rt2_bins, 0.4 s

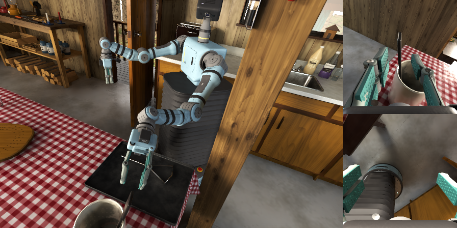R 553 -212 166, 0 0 -100, 0 -100 0, 120. L 550 653 264, 40 89 -22, 90 -34 25, 41. Camera 600 954 698, -34 -75 -57, -93 35 10

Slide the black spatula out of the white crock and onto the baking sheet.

0 128 128 128 128 128 128 0 131 134 127 129 127 129 169
